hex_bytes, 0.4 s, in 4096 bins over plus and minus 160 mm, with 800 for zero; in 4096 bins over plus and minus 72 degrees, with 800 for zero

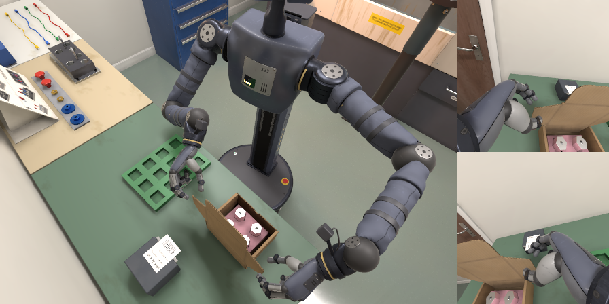R -101 706 339, 39 58 -72, -88 0 -48, 33, tips 16 22 124, 24 71 125, 7 71 125, -10 40 66, -21 39 59. L 104 702 122, -61 70 38, 52 0 85, 33, tips 15 -23 124, 23 -71 125, 6 -70 126, -10 -40 66, -22 -39 60. Base. Camera 896, 1 82 57, 100 -1 0

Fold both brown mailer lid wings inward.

7FB801916800800800C297F78288018007A78018007A7801800800800800800800805802913800800800CA38027B4801800847800800864801800800800800800800800800800
